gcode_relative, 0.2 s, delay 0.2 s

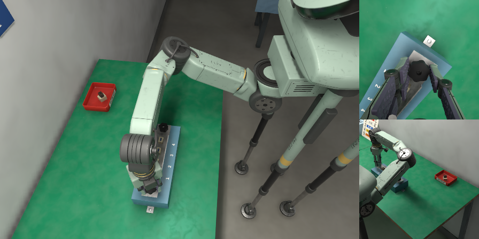R 632 315 97, 0 0 -100, 90 43 0, 33. Base. Camera 528 599 857, 1 -58 -81, -100 0 -2

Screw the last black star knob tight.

G91 G1 X0.0 Y-0.5 Z0.0 A0.0 B0.0 C8.2 S43.5
